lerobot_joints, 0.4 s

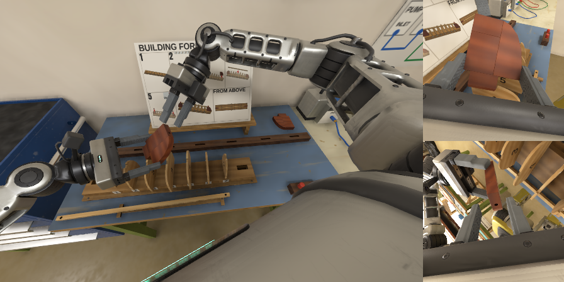R joints 83 44 -81 97 -50 73 -152, 401 -54 249, -32 68 -66, 18 -64 -75, 40. L joints 39 54 -60 117 120 -32 -77, 376 26 186, 10 -96 -26, -98 -5 -20, 81. Torso joints 486. Base. Head -25 52. Camera 108 -32 505, 56 -26 -78, -43 -91 0
{"right_j1.pos": 82.8, "right_j2.pos": 43.5, "right_j3.pos": -81.4, "right_j4.pos": 96.8, "right_j5.pos": -50.2, "right_j6.pos": 72.6, "right_j7.pos": -151.8, "right_grip.pos": 36, "left_j1.pos": 39.2, "left_j2.pos": 54.0, "left_j3.pos": -60.5, "left_j4.pos": 116.8, "left_j5.pos": 120.0, "left_j6.pos": -32.1, "left_j7.pos": -76.6, "left_grip.pos": 74, "t1.pos": 485.7, "forward.pos": 0.0, "left.pos": 0.0, "turn_left.pos": 0.0, "pan.pos": -25.2, "tilt.pos": 51.5}

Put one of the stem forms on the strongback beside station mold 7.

{"right_j1.pos": 82.9, "right_j2.pos": 43.6, "right_j3.pos": -81.4, "right_j4.pos": 96.9, "right_j5.pos": -50.2, "right_j6.pos": 72.6, "right_j7.pos": -151.7, "right_grip.pos": 36, "left_j1.pos": 38.8, "left_j2.pos": 53.6, "left_j3.pos": -60.2, "left_j4.pos": 117.1, "left_j5.pos": 120.2, "left_j6.pos": -32.7, "left_j7.pos": -77.7, "left_grip.pos": 65, "t1.pos": 485.7, "forward.pos": -0.2, "left.pos": 0.0, "turn_left.pos": 0.0, "pan.pos": -25.1, "tilt.pos": 51.5}
